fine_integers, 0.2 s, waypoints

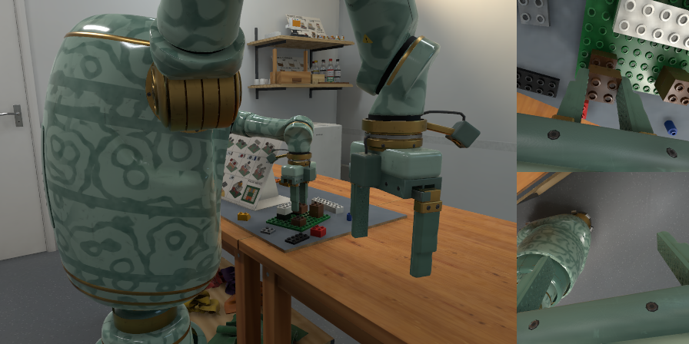R 294 -373 206, 0 0 -100, 0 -100 0, 110. L 432 224 73, 0 -1 -100, 84 55 0, 30. Base. Camera 21 -745 386, 28 94 -20, 96 -29 -1
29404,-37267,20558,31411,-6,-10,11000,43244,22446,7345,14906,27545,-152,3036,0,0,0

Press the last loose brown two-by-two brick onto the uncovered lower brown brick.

29389,-37335,20554,31416,-7,-3,11000,42928,22648,6949,14953,27516,-93,2123,10,-5,-5
